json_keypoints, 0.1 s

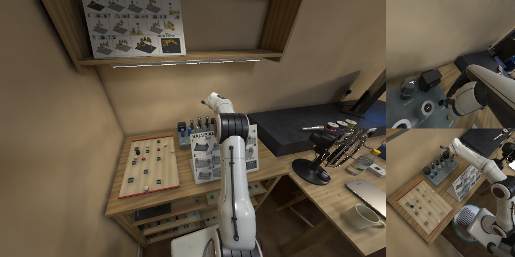R 772 -304 940, 0 0 -100, 40 -92 0, 0, tips 21 54 177, 23 79 178, 9 65 90, -15 61 80, -32 59 73. Base. Camera 26 132 1545, 77 -21 -61, -27 -96 0
{"arm": {"points": [772.4, -303.2, 1060.0, 768.1, -294.4, 940.0, 776.2, -312.7, 940.0], "thumb": [21.1, 54.2, 176.5], "index": [22.8, 79.1, 178.2], "middle": [9.4, 64.5, 89.6], "ring": [-14.8, 61.2, 79.7], "little": [-31.5, 59.2, 72.6]}, "base": [0.0, 0.0, 0.000]}

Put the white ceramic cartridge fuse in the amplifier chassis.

{"arm": {"points": [772.4, -302.6, 1060.0, 768.3, -293.9, 940.0, 776.4, -312.3, 940.1], "thumb": [23.3, 72.5, 170.1], "index": [25.9, 62.2, 171.3], "middle": [9.4, 64.5, 89.4], "ring": [-15.1, 61.6, 79.2], "little": [-30.9, 59.2, 72.6]}, "base": [-0.1, 0.1, 0.000]}
